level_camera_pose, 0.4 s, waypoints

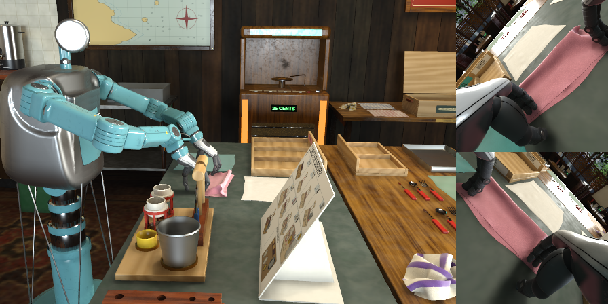R -121 582 1481, -8 100 -1, 99 8 -7, 36, tips 15 21 124, 21 72 125, 4 72 125. L -84 582 1673, -8 100 3, -98 -8 18, 37, tips 15 -21 125, 21 -72 126, 4 -73 125. Base. Camera 601, 0 28 96, 100 -1 0
R470646620492600499599508493036t500500500i500500500m500500500 L479646668492600503402492518037t500500500i500500500m500500500 B500500500

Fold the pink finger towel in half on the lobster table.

R469646620491600499599508492036i500499499 L477646668492600504402491518035i500502500m499500500
